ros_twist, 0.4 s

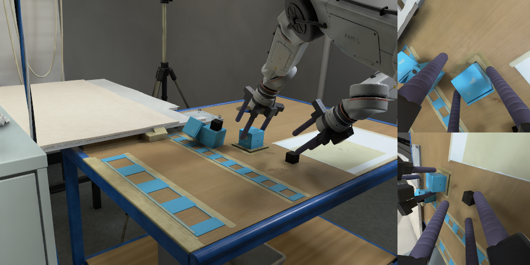R 583 -116 68, 70 1 -71, -34 -87 -35, 58. L 798 -102 57, 46 0 -89, -43 -87 -22, 88. Camera -26 756 435, 74 -59 -32, -61 -79 3

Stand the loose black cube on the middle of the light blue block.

right_twist: {linear: {x: 0.000, y: 0.000, z: 0.000}, angular: {x: 0.00, y: 0.00, z: 0.00}}
right_gripper: {position: 0.058}
left_twist: {linear: {x: -0.091, y: 0.058, z: 0.129}, angular: {x: -0.05, y: -0.07, z: -0.09}}
left_gripper: {position: 0.088}
